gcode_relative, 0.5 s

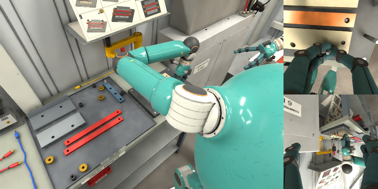R 398 -284 151, 26 79 -56, -95 31 0, 126, tips 0 -75 146, 12 74 147, -12 74 147. L 399 66 58, -1 9 -100, 37 -92 -9, 0, tips 0 8 144, 12 -8 146, -12 -4 145. Base. Camera -146 431 683, 64 -20 -74, -29 -96 0

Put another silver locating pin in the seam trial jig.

T2 G91 G1 X0.0 Y0.0 Z0.0 A0.0 B0.0 C0.0 S16.4
T2 M100 (thumb) 0.0 17.2 3.7
T2 M100 (index) 0.0 -17.0 2.9
T2 M100 (middle) 0.0 -17.4 2.3
